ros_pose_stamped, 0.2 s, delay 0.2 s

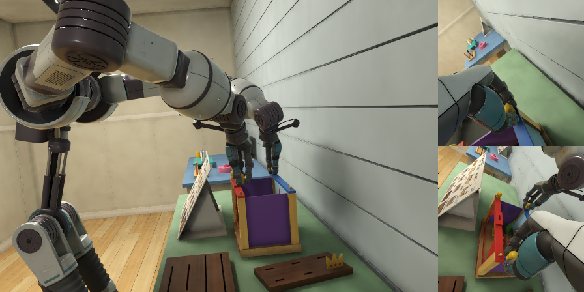R 574 -152 1026, 0 1 -100, 42 91 1, 9, tips 22 42 153, 30 73 154, 6 70 154. L 739 132 988, 0 0 -100, -9 -100 0, 9, tips 21 -44 153, 30 -75 154, 6 -73 154. Base. Camera 474 -1225 1252, 4 99 -11, 100 -5 -9
right_pose: {position: {x: 0.5741, y: -0.1518, z: 1.0263}, orientation: {x: -0.216, y: -0.976, z: -0.003, w: 0.001}}
right_gripper: {position: 0.0089}
right_thumb: {thumb_x: 0.0219, thumb_y: 0.0425, thumb_z: 0.1529}
right_index: {index_x: 0.0298, index_y: 0.0734, index_z: 0.1540}
right_middle: {middle_x: 0.0056, middle_y: 0.0702, middle_z: 0.1544}
left_pose: {position: {x: 0.7387, y: 0.1322, z: 0.9876}, orientation: {x: -0.999, y: 0.044, z: 0.000, w: 0.002}}
left_gripper: {position: 0.0091}
left_thumb: {thumb_x: 0.0211, thumb_y: -0.0442, thumb_z: 0.1530}
left_index: {index_x: 0.0296, index_y: -0.0747, index_z: 0.1543}
left_middle: {middle_x: 0.0058, middle_y: -0.0728, middle_z: 0.1539}
base: {forward: 0.0000, left: 0.0000, turn_left: 0.000}

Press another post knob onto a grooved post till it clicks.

right_pose: {position: {x: 0.5742, y: -0.1518, z: 1.0263}, orientation: {x: -0.216, y: -0.976, z: -0.003, w: 0.000}}
right_gripper: {position: 0.0000}
right_thumb: {thumb_x: 0.0226, thumb_y: 0.0474, thumb_z: 0.1518}
right_index: {index_x: 0.0295, index_y: 0.0708, index_z: 0.1534}
right_middle: {middle_x: 0.0060, middle_y: 0.0680, middle_z: 0.1537}
left_pose: {position: {x: 0.7388, y: 0.1322, z: 0.9875}, orientation: {x: -0.999, y: 0.044, z: 0.000, w: 0.003}}
left_gripper: {position: 0.0108}
left_thumb: {thumb_x: 0.0211, thumb_y: -0.0432, thumb_z: 0.1530}
left_index: {index_x: 0.0296, index_y: -0.0758, index_z: 0.1543}
left_middle: {middle_x: 0.0058, middle_y: -0.0738, middle_z: 0.1539}
base: {forward: 0.0001, left: 0.0000, turn_left: 0.000}
